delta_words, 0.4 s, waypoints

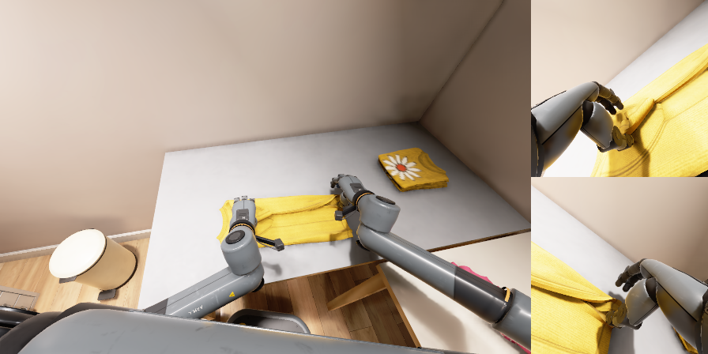R 256 591 397, -1 95 30, -5 -30 95, 52, tips 17 13 123, 27 81 125, 6 81 125, -16 81 121. L -51 588 306, -2 95 30, 10 30 -95, 51, tips 17 -13 124, 27 -81 125, 6 -81 125, -16 -81 121. Base. Camera 1407, 0 78 63, 100 0 0

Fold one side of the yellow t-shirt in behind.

R left 3 up 5 away 5 tipnear 26 tipright 1 open 1t500500500i500501500r500499500 L right 21 up 2 away 43 tipnear 25 ccw 11 tipright 5 open 1t500500500i500500500m500500500r500500500 B500500500
